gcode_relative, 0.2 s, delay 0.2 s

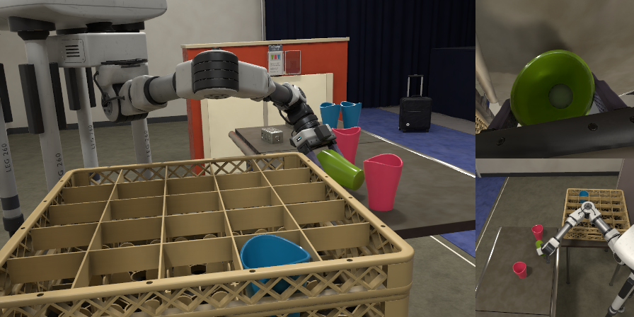R 717 253 814, 61 -16 -78, 25 97 0, 83. Camera 1135 -787 1151, -55 79 -26, 83 56 -4

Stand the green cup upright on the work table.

G91 G1 X-1.5 Y5.0 Z11.8 A1.9 B7.8 C0.9 S72.7
